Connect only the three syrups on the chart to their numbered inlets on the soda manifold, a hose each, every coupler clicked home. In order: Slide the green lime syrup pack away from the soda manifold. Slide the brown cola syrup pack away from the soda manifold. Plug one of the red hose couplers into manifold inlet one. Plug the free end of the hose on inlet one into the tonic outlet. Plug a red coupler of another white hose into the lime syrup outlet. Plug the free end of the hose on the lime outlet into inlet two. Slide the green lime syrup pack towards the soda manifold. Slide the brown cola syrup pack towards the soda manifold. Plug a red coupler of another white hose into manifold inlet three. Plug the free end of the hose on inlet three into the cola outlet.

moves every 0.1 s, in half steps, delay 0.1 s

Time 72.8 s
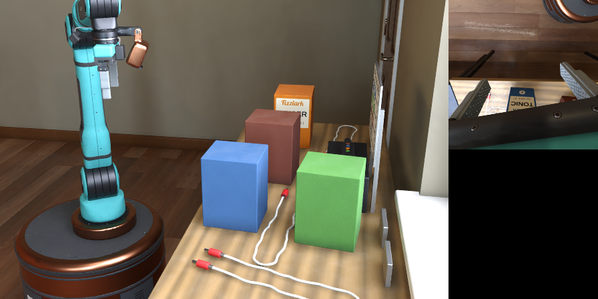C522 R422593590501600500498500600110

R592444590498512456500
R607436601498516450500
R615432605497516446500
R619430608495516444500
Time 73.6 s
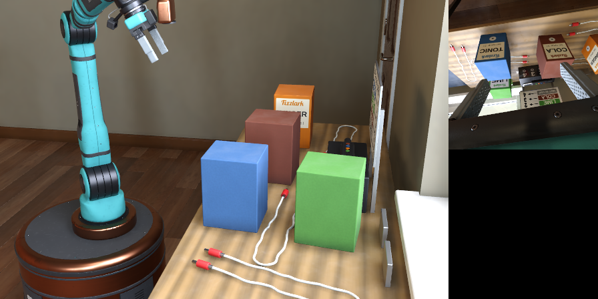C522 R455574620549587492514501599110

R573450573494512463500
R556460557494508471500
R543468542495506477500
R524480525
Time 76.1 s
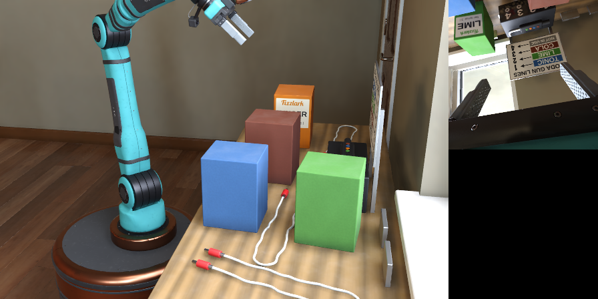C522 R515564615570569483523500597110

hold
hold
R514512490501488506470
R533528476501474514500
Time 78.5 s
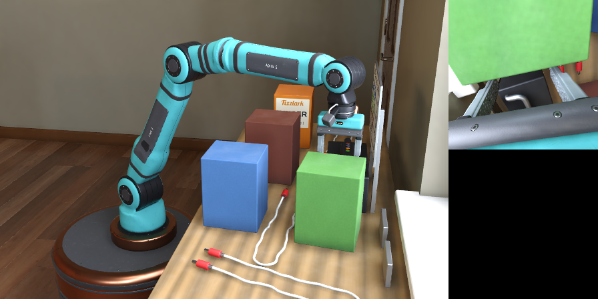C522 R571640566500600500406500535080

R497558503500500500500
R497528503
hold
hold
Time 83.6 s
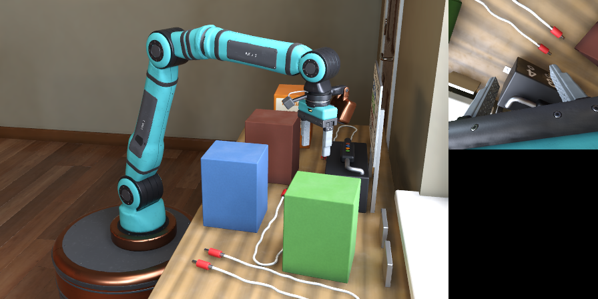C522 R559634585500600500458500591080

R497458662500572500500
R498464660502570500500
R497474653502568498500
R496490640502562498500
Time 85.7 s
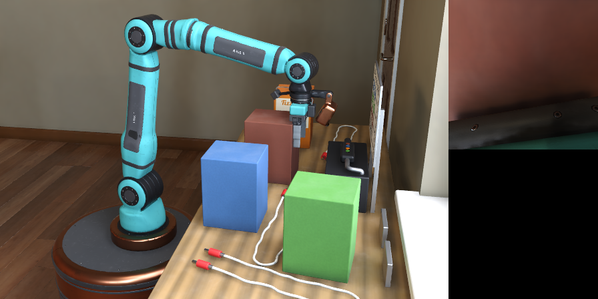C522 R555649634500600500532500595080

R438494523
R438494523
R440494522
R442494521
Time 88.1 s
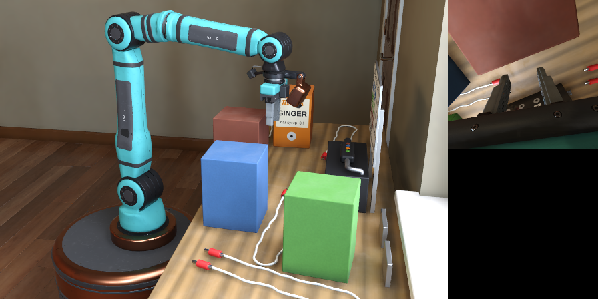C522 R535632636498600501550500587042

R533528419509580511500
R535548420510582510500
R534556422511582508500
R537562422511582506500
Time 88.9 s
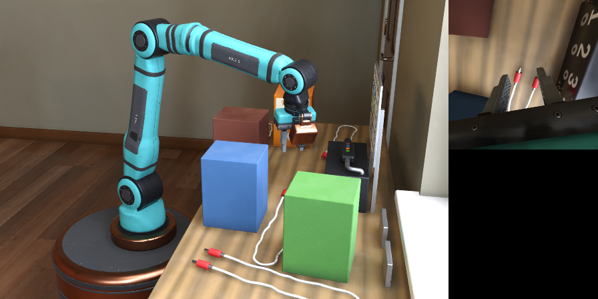C522 R548648610498598519599500512042

R534566432510566501500
R528564443508556500500
R522558457506544499500
R512540473503528497500
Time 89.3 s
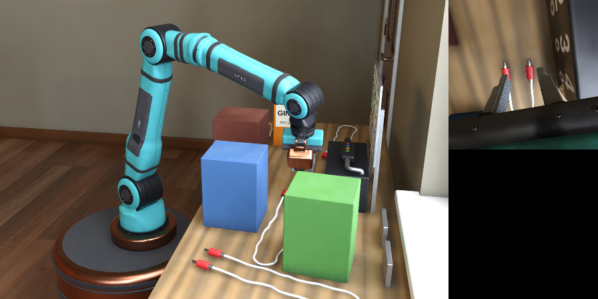C522 R553659599505597524597501475042

R505518488501514498500
hold
hold
hold
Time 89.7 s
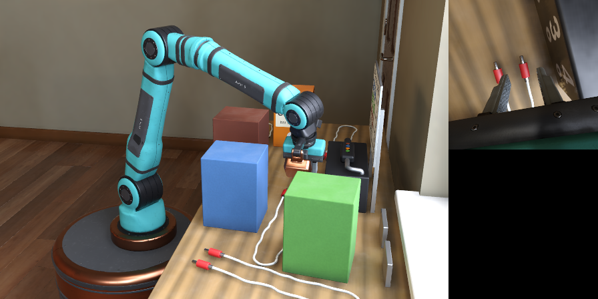C522 R555663596508597525594500466042

R494536502500506500500
R492572503497510499500
R492586503
R494570502
R497544503500502500500
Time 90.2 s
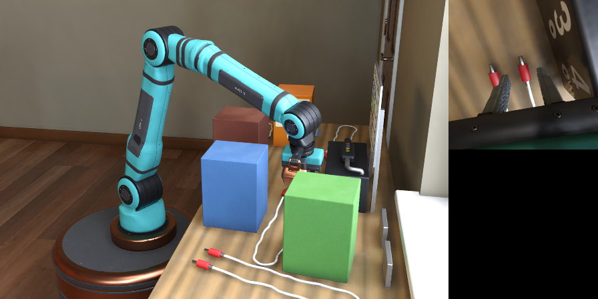C522 R554670596509597524593500463042

R499526503
R499514503
hold
hold
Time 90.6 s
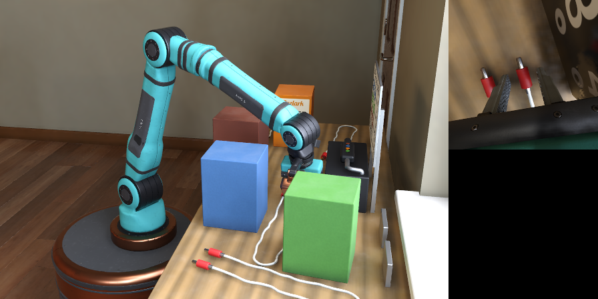C522 R554678596510597524592500462042

hold
R498496501500500500460
R498496501500500500460
R498496501500500500464
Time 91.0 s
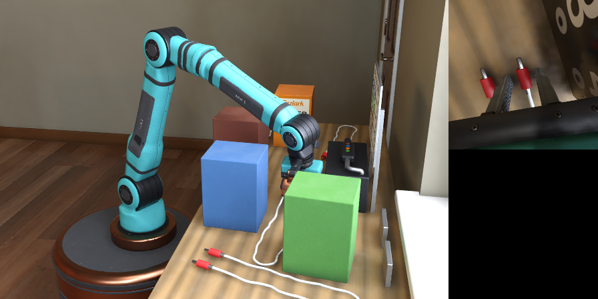C522 R554679596510597524592500462036

hold
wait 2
R499488503
R499474503
R497452503
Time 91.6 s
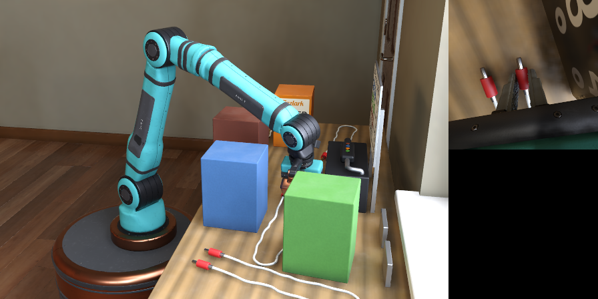C522 R554678596510597524592500462016

R496432502
R496434502
R496454502
hold
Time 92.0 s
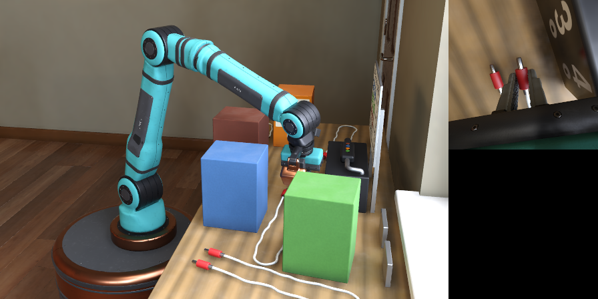C522 R554668596510597524592500462016

R499492503
hold
hold
R500466506500504500500
R502434514501512502500
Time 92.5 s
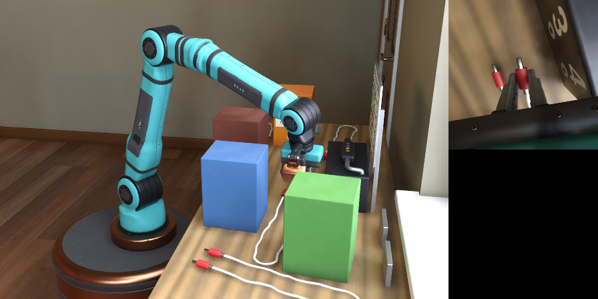C522 R554667596510597524592500462016

R508400529502528506500
R513390545504544509500
R519408562508560512500
R523436572511572515500
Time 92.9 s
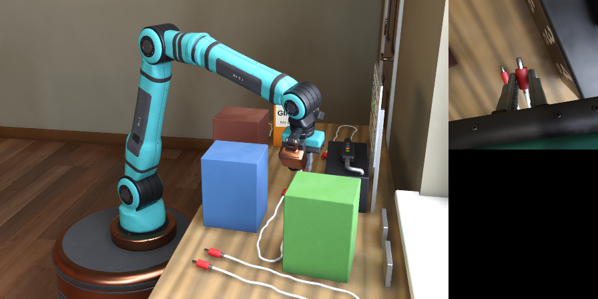C522 R555655600510597524587503450016

R527466581515578514500
R528484584516580513500
R529496584517582511500
R529502583519582509500
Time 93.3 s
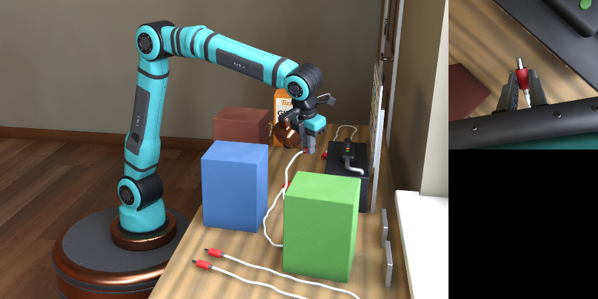C522 R559647612513596525558513420016

R528506585521584507500
R528510583522582505500
R529514583522582502500
R527522577520576499500
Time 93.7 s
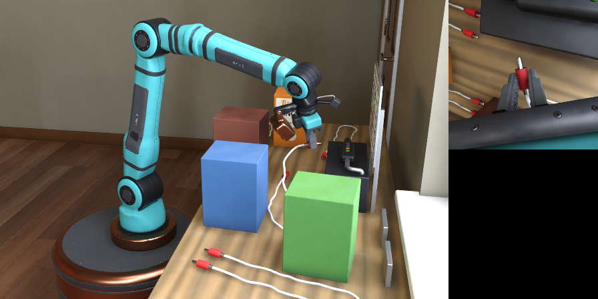C522 R564648626521594528515525404016

R520548557514556499500
R511574535508534497500
R504588513
R501586506502506500500
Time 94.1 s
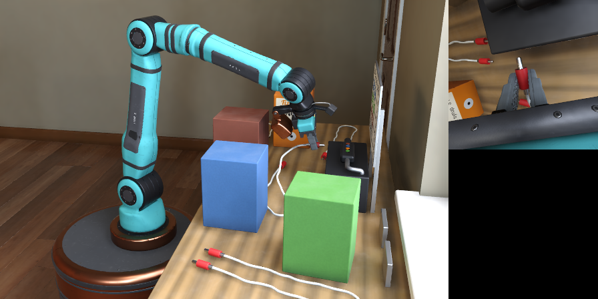C522 R568655636531591527481533408016

R498568502
R497548503
R497526503
hold
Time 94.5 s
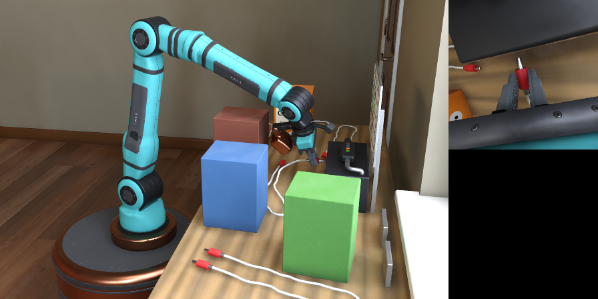C522 R569667637532591527479534408016

hold
hold
hold
R506496499
R513496495
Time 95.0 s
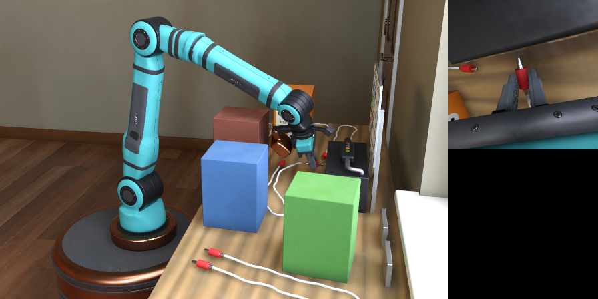C522 R569670637532591527479534408016

R519496494
R521498495
R522498497
R522496497
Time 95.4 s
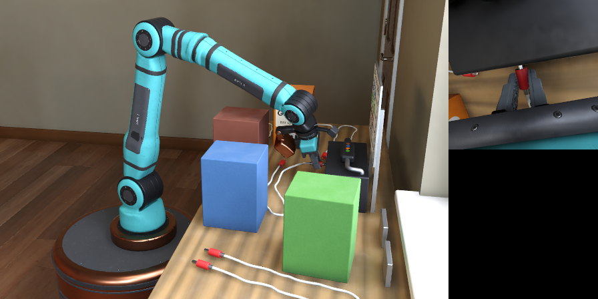C522 R572669636531591527479534408016

R523498495
R521498495
R519498495
R518498496
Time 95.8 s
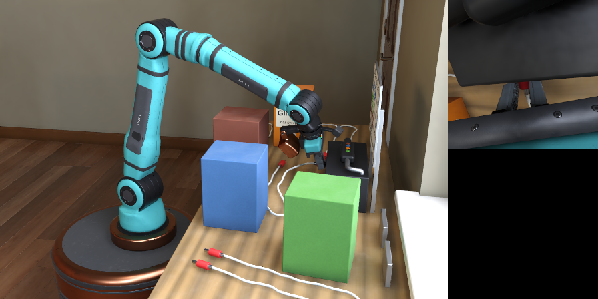C522 R575669635531591527479534408016

hold
hold
R508498498
R502498500
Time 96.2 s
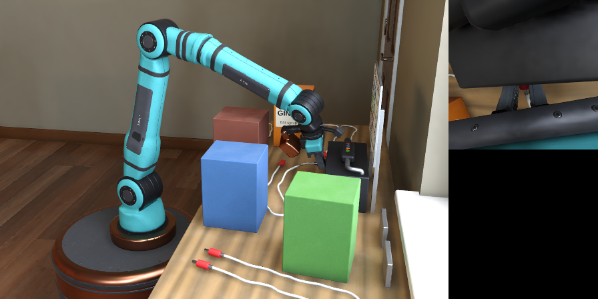C522 R575669635529592528479534408016

hold
hold
R502498500
hold
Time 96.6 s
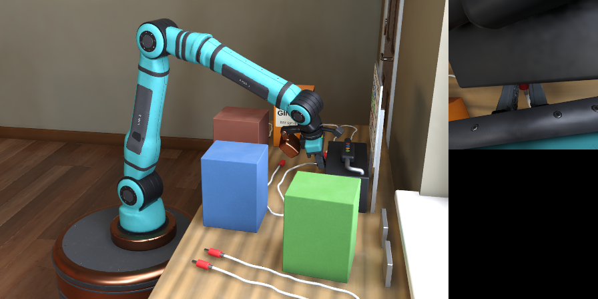C522 R575669635531591527479534408016

hold
R508498498
R512498499500500498517
R514498499
R510498500
hold
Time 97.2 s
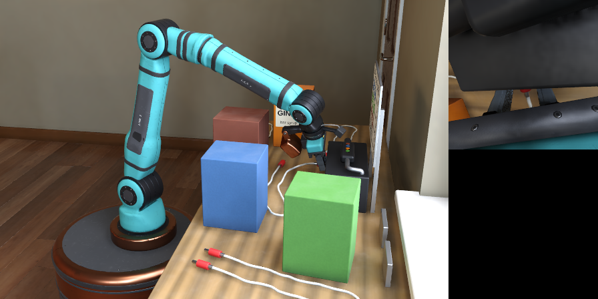C522 R576669635530591527479534408032

R502496500
R492490500
R477478499
R464462494
R455446492
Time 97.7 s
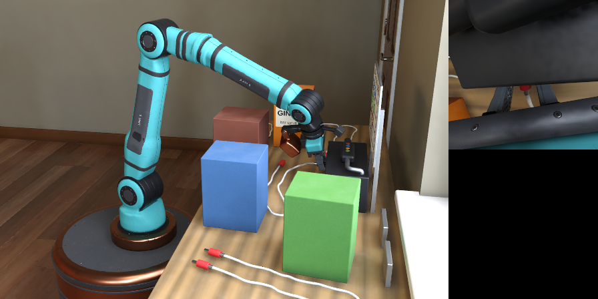C522 R574668635531591527479534408033

R458438489
R464434488
R475452489
hold
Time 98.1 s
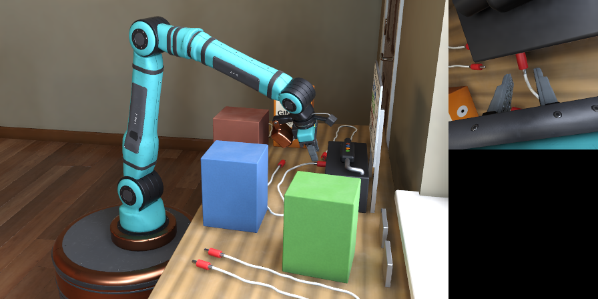C522 R568659632531591527479534408033

R494490499
hold
hold
R501488520498486502527
R503478540497468507500
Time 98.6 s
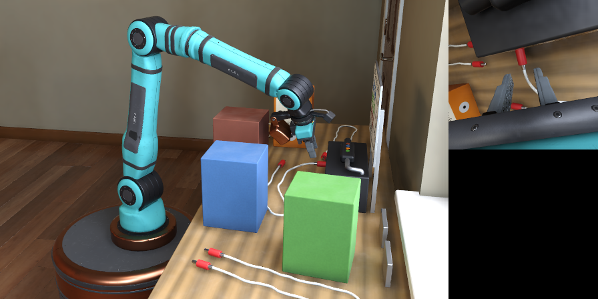C522 R567657632531591527479534408033

R508468564496446511500
R509462578496434513500
R508458586493424515500
R508456588492422516500
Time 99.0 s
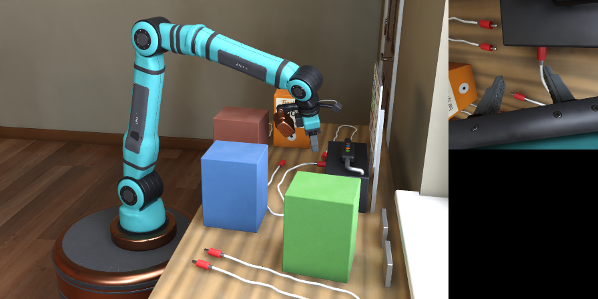C522 R568652642517593532505532405060

R507454589490420515500
R510454588490420516500
R510454587489420513500
R511456584488420512500
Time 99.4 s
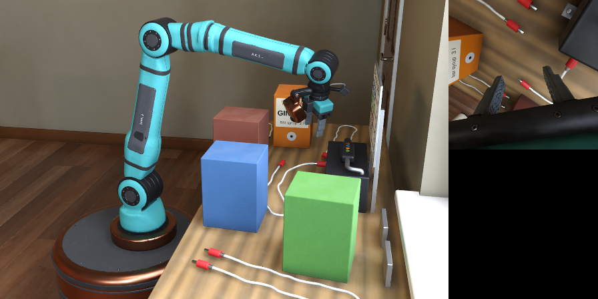C522 R570645656495595529544529415060

R512456583485420510500
R512456581484420508500
R516456580483420506500
R518456580483420505500
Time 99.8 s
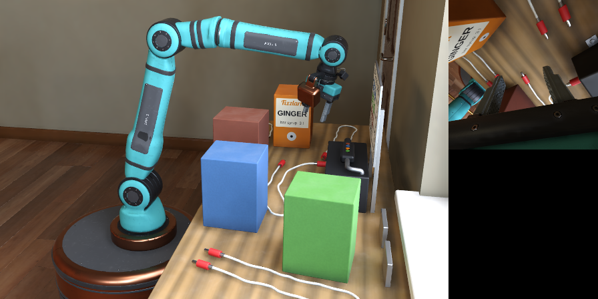C522 R572638669479597515576526440060

R520458581481420504500
R520458582480420502500
R521458580482422499500
R523458579482422497500
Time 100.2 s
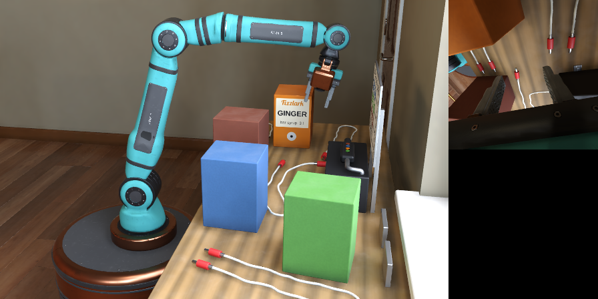C522 R576632682475597493595523478060

R525460579483422495500
R526466580483420493500
R525472579484422491500
R523478576485428490500
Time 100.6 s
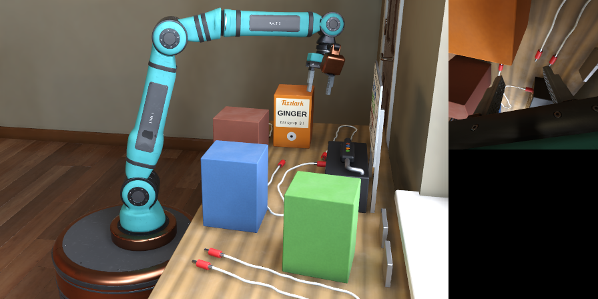C522 R580626695485595474596521519060

R522482568488436489500
R519486558491448490500
R512490536496466494500
hold
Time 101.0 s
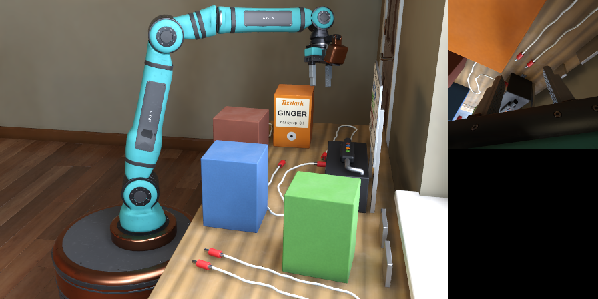C522 R584623706501594465584518551060

R501498506501494498500
hold
hold
hold
hold
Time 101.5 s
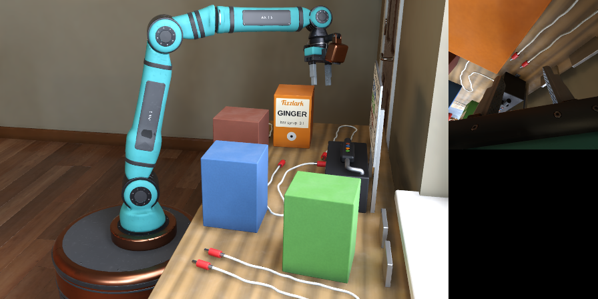C522 R585623707503594465582518555060

hold
R498498496
hold
R498498496
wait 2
B499498500
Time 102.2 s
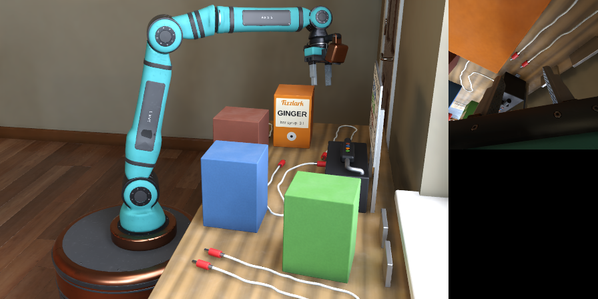C522 R585623707503594465582517554060

B497494500
B495487500
B491479500
B488472500
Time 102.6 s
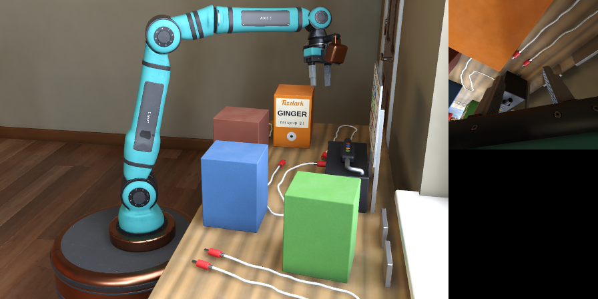C522 R584623704503594465582518554060

B485465500
B482459500
B480453500
B477447500
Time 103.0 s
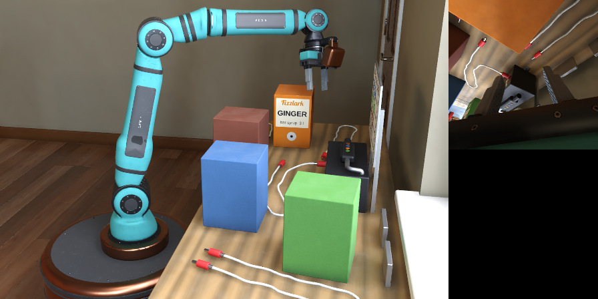C522 R579623691503594465582518554060

B475442500
B473438500
B472435500
B471433500
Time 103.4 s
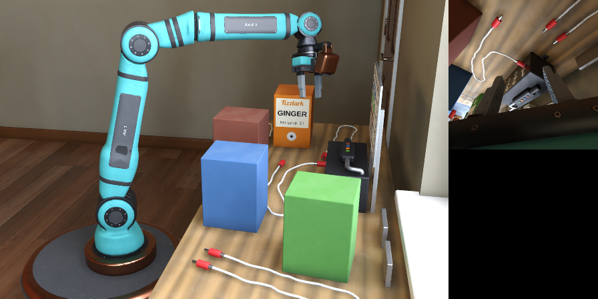C522 R568623665503594465582518554060

B470431500
B470429500
B470428500
B470429500
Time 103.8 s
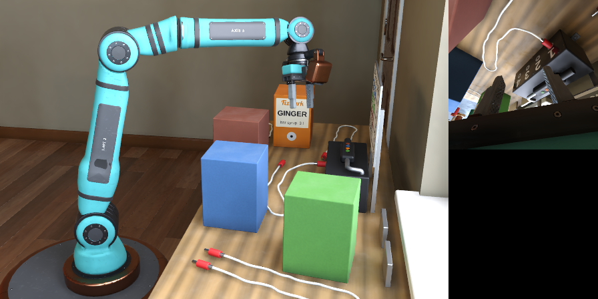C522 R556623636503594465582518554060

B470430500
B470432500
B472435500
B473439500
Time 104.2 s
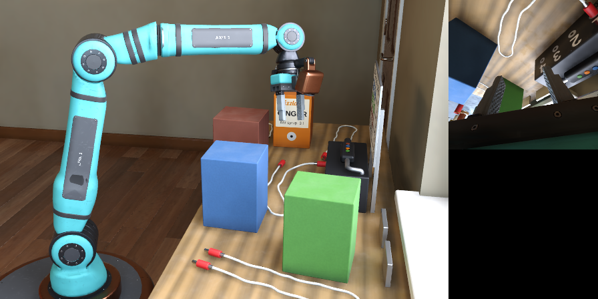C522 R545623608503594465582517554060

B475443500
B477448500
B480453500
B483459500
